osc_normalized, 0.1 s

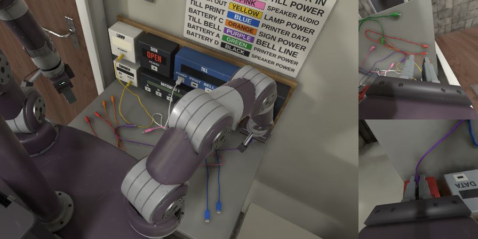R 553 -314 60, 37 0 -93, -1 100 0, 11. L 270 285 208, 12 -6 -99, 42 91 0, 24. Base. Camera -130 -312 896, 57 26 -78, 48 -87 6

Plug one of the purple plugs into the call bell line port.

[0.000, 0.000, 0.000, 0.000, 0.000, 0.000, 1.00, 0.000, 0.000, 0.000, 0.000, 0.000, 0.000, 0.49, 0.000, 0.000, 0.000]
